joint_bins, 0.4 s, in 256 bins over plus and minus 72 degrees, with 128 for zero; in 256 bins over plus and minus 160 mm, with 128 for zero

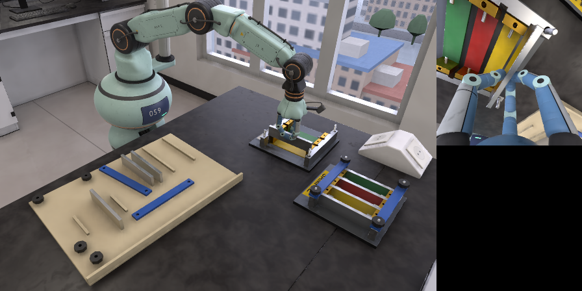R joints -9 61 49 2 66 99, 672 118 88, 0 4 -100, -1 -100 -4, 4, tips 0 -15 146, 7 5 144, -4 5 145. Torso joints 322. Base. Camera 1128 -770 733, -54 61 -58, 75 66 0

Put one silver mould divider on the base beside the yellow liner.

128 129 128 128 127 128 32 128 128 128 128 128 128 128 128 128 128 128 128 128
